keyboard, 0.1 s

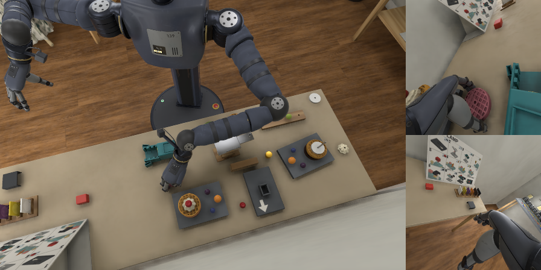R -601 707 446, 0 100 0, -54 0 -84, 96, tips 15 -12 123, 21 106 124, 4 106 125, -13 107 122, -28 104 102. L -133 917 198, 0 100 0, 53 0 85, 79, tips 15 3 125, 24 -91 126, 6 -91 125, -9 -40 66, -21 -39 59. Camera 932, -2 92 38, 100 2 0

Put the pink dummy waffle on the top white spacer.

L> x23 thumb 0 -3 0 index -1 2 0 middle 0 2 0
